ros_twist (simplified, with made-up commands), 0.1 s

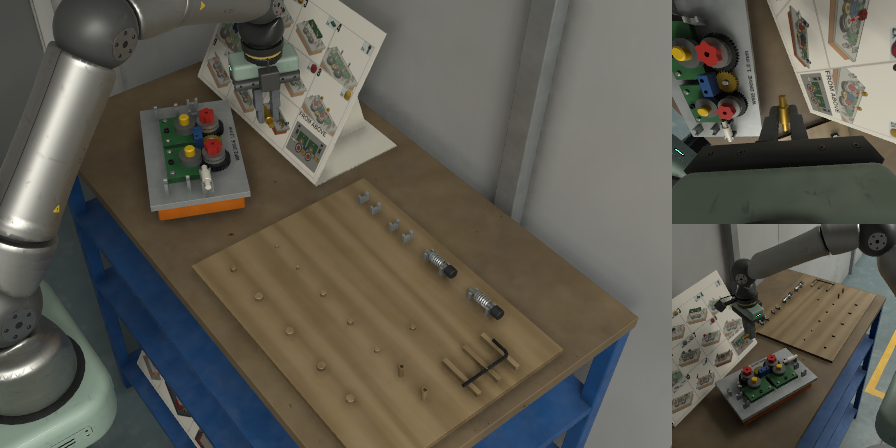R 585 179 129, 0 -1 -100, 94 -34 0, 15. Base. Camera -40 -836 1040, 43 56 -71, 80 -61 0

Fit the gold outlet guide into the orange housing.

twist: {linear: {x: -0.071, y: 0.208, z: -0.016}, angular: {x: -0.01, y: -0.01, z: -0.16}}
gripper: {position: 0.007}
cmd_vel: {linear: {x: 0.000, y: 0.000}, angular: {z: 0.00}}
